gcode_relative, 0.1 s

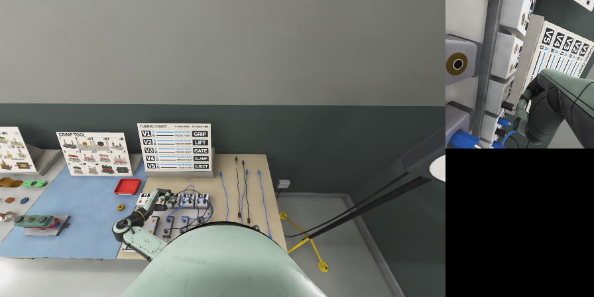R 451 259 99, 30 -86 -41, 94 33 0, 0, tips 20 46 129, 25 60 131, 9 54 76, -13 52 67. Base. Head 0 49. Camera 107 -1 903, 66 0 -75, 0 -100 0

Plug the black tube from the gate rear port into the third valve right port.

G91 G1 X0.0 Y0.3 Z1.8
